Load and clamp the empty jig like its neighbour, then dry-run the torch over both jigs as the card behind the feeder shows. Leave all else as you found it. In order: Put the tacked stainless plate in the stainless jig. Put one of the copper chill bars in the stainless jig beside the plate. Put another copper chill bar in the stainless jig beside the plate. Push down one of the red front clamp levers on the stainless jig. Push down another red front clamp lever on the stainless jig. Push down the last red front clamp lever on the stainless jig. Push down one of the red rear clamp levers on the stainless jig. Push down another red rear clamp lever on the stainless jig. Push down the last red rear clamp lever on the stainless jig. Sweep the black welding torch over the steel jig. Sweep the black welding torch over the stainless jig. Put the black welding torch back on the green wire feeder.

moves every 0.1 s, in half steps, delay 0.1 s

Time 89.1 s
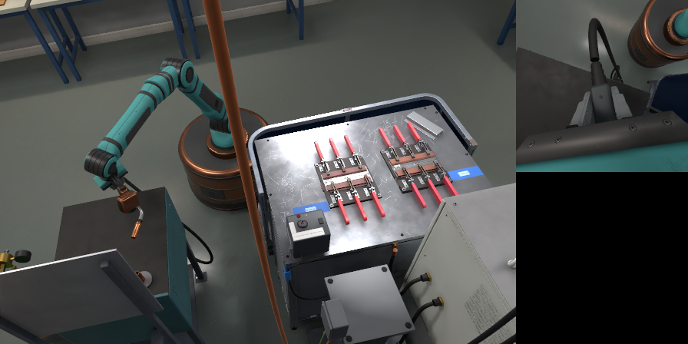C551 R337792476483593534573489567033

B503523495
R501490503 B503528494
B503534492
B504539491
B505544490
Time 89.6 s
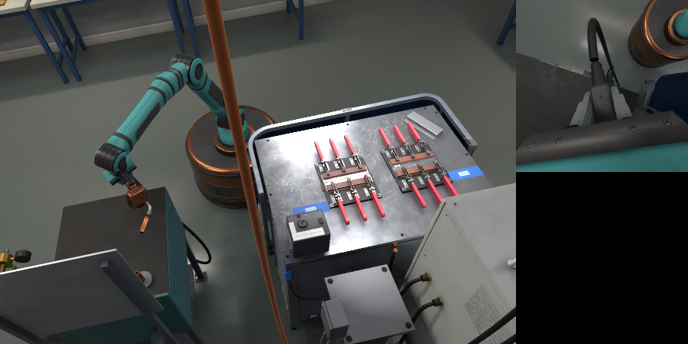C551 R345792482483593534574490566033

B505548489
B505553488
B506557487
B507561486
B507564486
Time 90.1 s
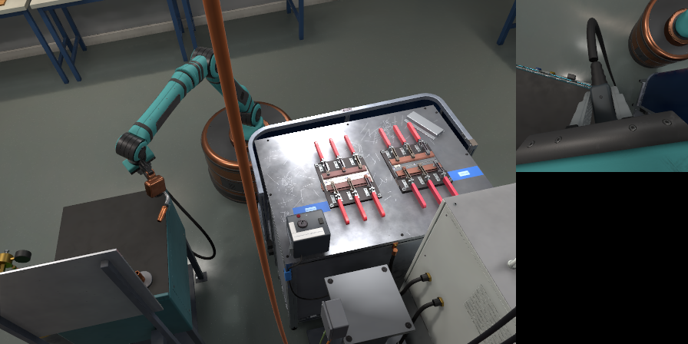C551 R362792494484593534577490563033

B507567485
B508569484
B508571484
B508573484
B508574483
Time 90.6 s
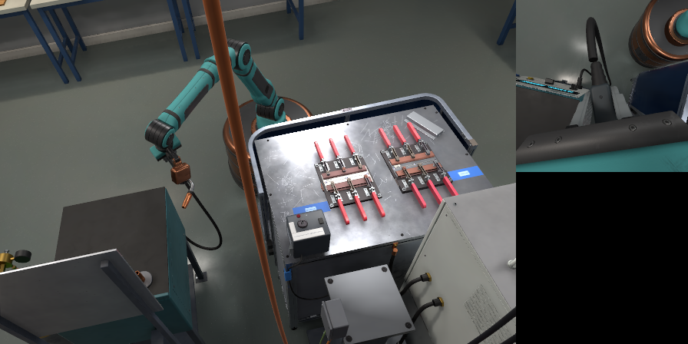C551 R387792509486593535580490559033

B509575483
B509575483
R501492503502498501500 B508575483
B508574483
B508573483
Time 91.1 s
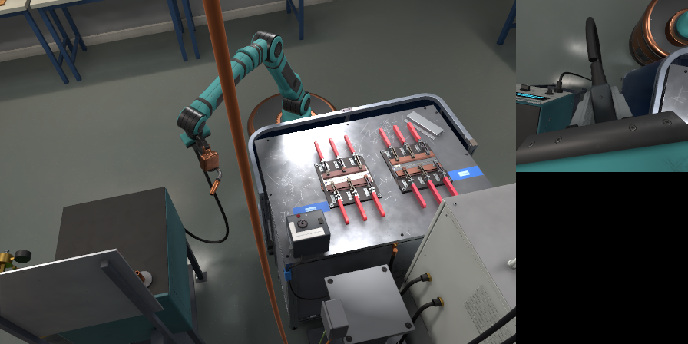C551 R415792524488593536584490554033

B508572484
B508570484
B508567485
B507564485
R501490503503500499500 B506561486
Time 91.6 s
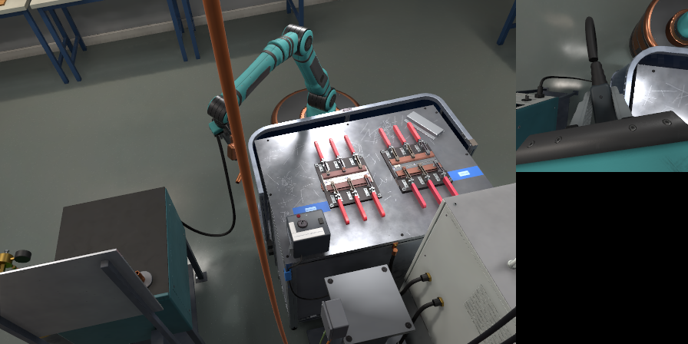C551 R445792538490593536587490549033

B506557487
B506553488
B505549489
B505544490
B504539491
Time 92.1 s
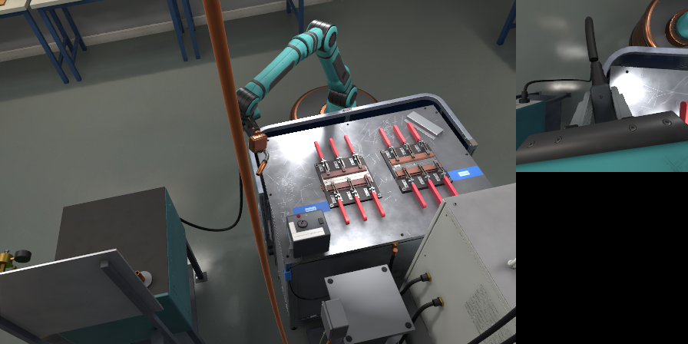C551 R464792546492593537589490545033

B503534492
B503529494
B503523495
B502517496
B501511497
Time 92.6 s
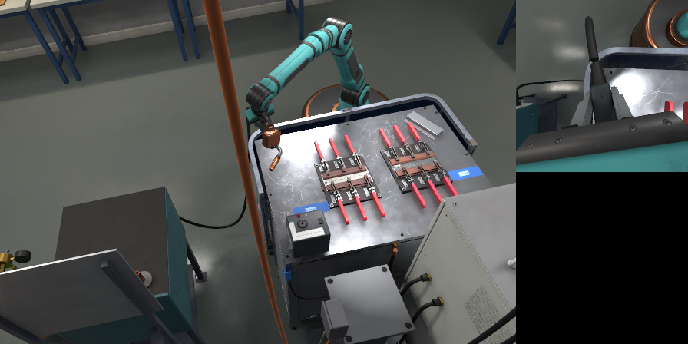C551 R477792550493593537590490543033

B500505499
hold
hold
hold
R517482506505492503500
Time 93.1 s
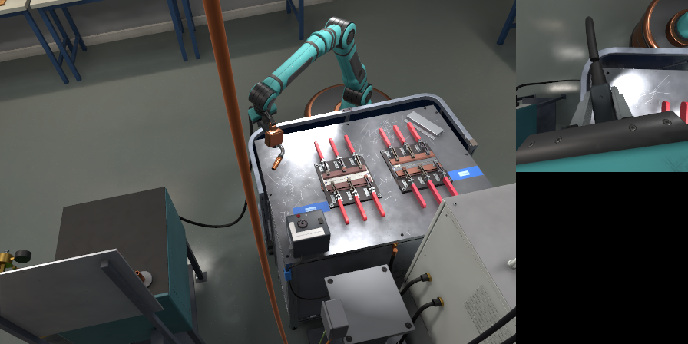C551 R479792551493593537590490542033

R531472509510482507500
R551460515514472512500
R562450519518466514500
R569448520520462515500
R569446520520460515500
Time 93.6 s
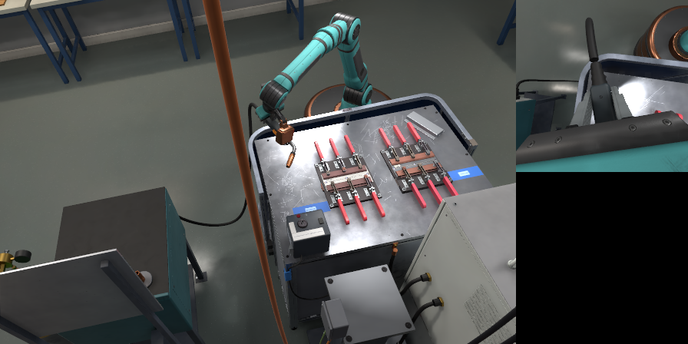C551 R486788553482589541583492555033

R569448520520462515500
R569446520520462515500
R570446518520462515500
R570446518520462517500
R570446518520462517500
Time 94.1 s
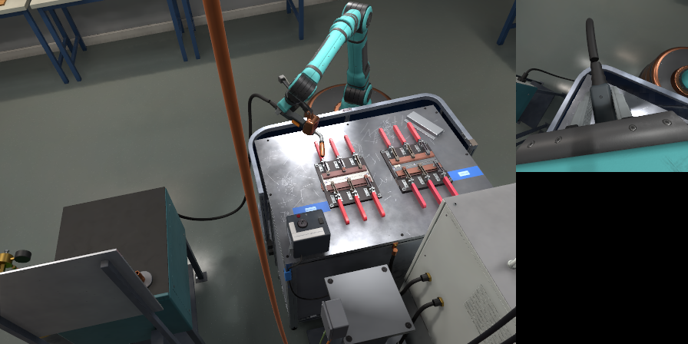C551 R500778557460581543564491576033

R570446516520462517500
R570446516519462516500
R571446514519462516500
R571448512519462519500
R572448508521462520500
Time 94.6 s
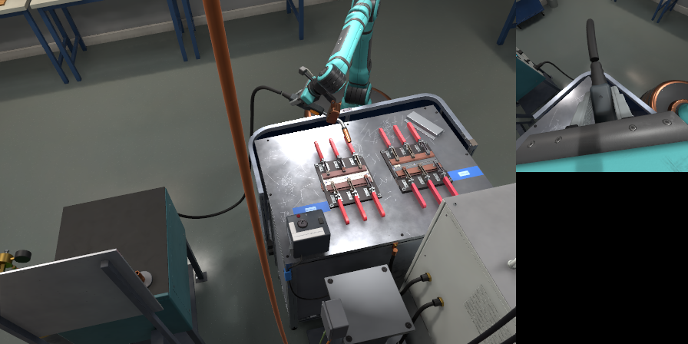C551 R514769559439570537540486591033

R575448503521462520500
R581446496522464518500
R591444489526464516500
R602440481529466513500
R612440470533468510500
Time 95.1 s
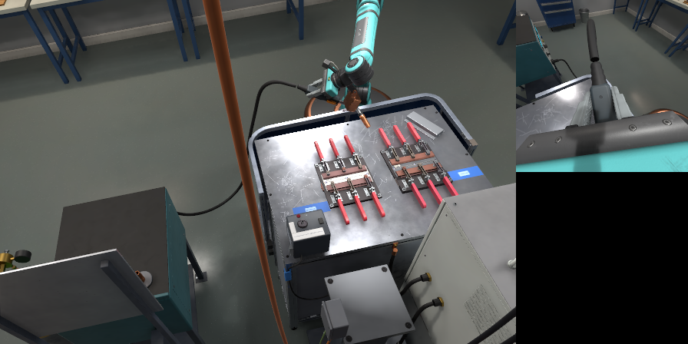C551 R531759559423557527515475596033

R616440463535468511500
R615442456534468513500
R615442456534468513500
R616442454534468513500
R616442454534466513500
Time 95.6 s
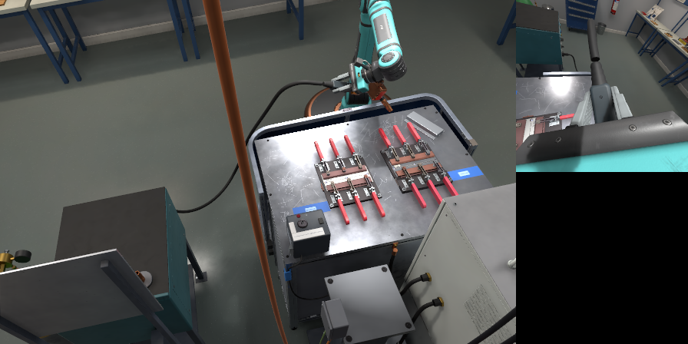C551 R554748551415549520493452587033

R616442454532466512500
R615444451531466514500
R612446449531466514500
R607450445531464514500
R593458433529468517500
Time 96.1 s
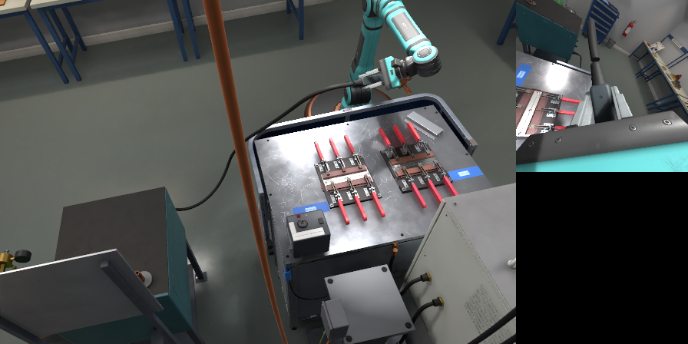C551 R578738540410541511477432569033

R577470420526474520500
R554484400518486532500
R534496382509494539500
R514506372502502544500
R501512368499504545500
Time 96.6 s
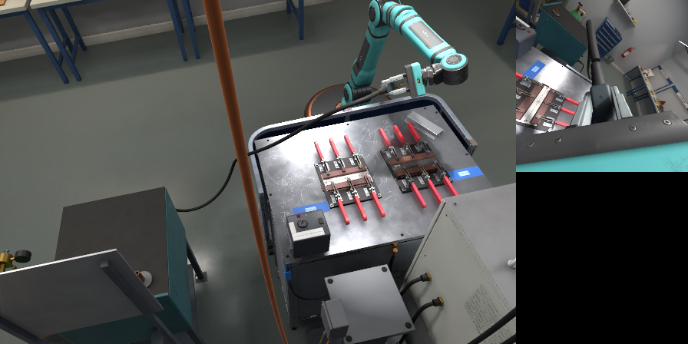C551 R593733522404529504478418552033

R494516368499504545500
R491516374500502543500
R494512393500502538500
R496508417500500534500
R496504437501500530500
